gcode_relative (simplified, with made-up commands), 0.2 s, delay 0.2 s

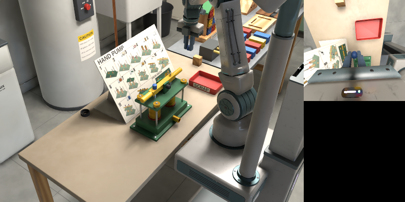R 436 -254 213, 1 -1 -100, -100 -5 -1, 17. Base. Camera -292 920 965, 49 -62 -61, -78 -63 0

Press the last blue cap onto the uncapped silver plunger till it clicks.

G91 G1 X-14.0 Y41.1 Z11.8 A0.0 B0.0 C0.0 S0.0
